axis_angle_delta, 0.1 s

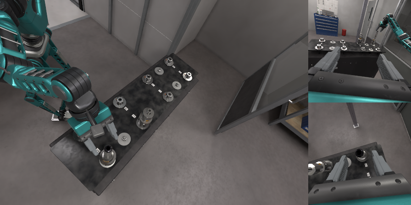R 454 -727 246, 33 -40 -85, -78 -62 -1, 61. L 357 102 284, 43 -90 -7, -90 -44 5, 94. Camera 466 -849 730, 28 46 -84, 96 -10 27

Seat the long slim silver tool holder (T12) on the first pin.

right position: -1.6 1.9 4.1; rotation: 0.56 0.72 -0.41 0.2; gripper: 6.2
left position: 0.0 0.0 0.0
